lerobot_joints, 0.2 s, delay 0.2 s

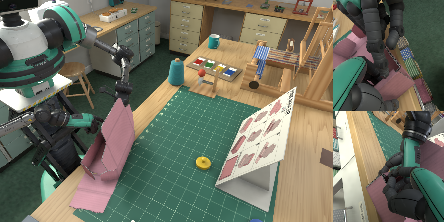R joints 28 51 -56 133 33 -48 13, 354 -14 938, 22 16 -96, 51 82 25, 0, tips 33 79 94, 28 111 121, 5 40 64, -10 38 59, -22 38 54. L joints 41 43 -55 109 70 -64 -27, 404 59 897, -1 3 -100, -23 97 4, 13, tips 15 -31 125, 17 -59 124, 3 -57 125, -13 -57 120, -28 -67 109. Torso joints 330. Base. Camera 949 -414 1615, -39 66 -64, 85 53 3
{"right_j1.pos": 27.8, "right_j2.pos": 51.0, "right_j3.pos": -56.1, "right_j4.pos": 133.2, "right_j5.pos": 33.1, "right_j6.pos": -48.1, "right_j7.pos": 12.6, "right_grip.pos": 0, "right_thumb_x.pos": 33.1, "right_thumb_y.pos": 78.6, "right_thumb_z.pos": 94.2, "right_index_x.pos": 28.4, "right_index_y.pos": 111.1, "right_index_z.pos": 121.1, "right_middle_x.pos": 5.1, "right_middle_y.pos": 40.0, "right_middle_z.pos": 64.3, "right_ring_x.pos": -9.6, "right_ring_y.pos": 37.5, "right_ring_z.pos": 58.9, "right_little_x.pos": -21.8, "right_little_y.pos": 37.7, "right_little_z.pos": 54.5, "left_j1.pos": 40.6, "left_j2.pos": 43.1, "left_j3.pos": -55.5, "left_j4.pos": 108.8, "left_j5.pos": 69.8, "left_j6.pos": -63.8, "left_j7.pos": -26.9, "left_grip.pos": 13, "left_thumb_x.pos": 14.6, "left_thumb_y.pos": -30.6, "left_thumb_z.pos": 125.5, "left_index_x.pos": 17.0, "left_index_y.pos": -59.1, "left_index_z.pos": 124.0, "left_middle_x.pos": 3.4, "left_middle_y.pos": -57.4, "left_middle_z.pos": 124.6, "left_ring_x.pos": -13.4, "left_ring_y.pos": -56.7, "left_ring_z.pos": 120.4, "left_little_x.pos": -27.5, "left_little_y.pos": -67.3, "left_little_z.pos": 109.2, "t1.pos": 329.5, "forward.pos": 0.0, "left.pos": 0.0, "turn_left.pos": 0.0}

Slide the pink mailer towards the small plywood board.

{"right_j1.pos": 28.6, "right_j2.pos": 50.1, "right_j3.pos": -57.1, "right_j4.pos": 132.3, "right_j5.pos": 33.4, "right_j6.pos": -50.5, "right_j7.pos": 12.0, "right_grip.pos": 0, "right_thumb_x.pos": 32.6, "right_thumb_y.pos": 78.1, "right_thumb_z.pos": 93.9, "right_index_x.pos": 28.4, "right_index_y.pos": 90.6, "right_index_z.pos": 126.1, "right_middle_x.pos": 5.2, "right_middle_y.pos": 40.3, "right_middle_z.pos": 64.6, "right_ring_x.pos": -9.6, "right_ring_y.pos": 37.2, "right_ring_z.pos": 58.3, "right_little_x.pos": -22.1, "right_little_y.pos": 37.2, "right_little_z.pos": 54.0, "left_j1.pos": 40.5, "left_j2.pos": 42.9, "left_j3.pos": -55.6, "left_j4.pos": 108.5, "left_j5.pos": 69.7, "left_j6.pos": -63.6, "left_j7.pos": -27.0, "left_grip.pos": 5, "left_thumb_x.pos": 14.7, "left_thumb_y.pos": -32.1, "left_thumb_z.pos": 125.2, "left_index_x.pos": 20.2, "left_index_y.pos": -50.1, "left_index_z.pos": 124.1, "left_middle_x.pos": 4.3, "left_middle_y.pos": -52.1, "left_middle_z.pos": 123.6, "left_ring_x.pos": -13.1, "left_ring_y.pos": -54.9, "left_ring_z.pos": 120.0, "left_little_x.pos": -27.5, "left_little_y.pos": -68.0, "left_little_z.pos": 109.4, "t1.pos": 329.0, "forward.pos": 0.0, "left.pos": -0.1, "turn_left.pos": 0.0}
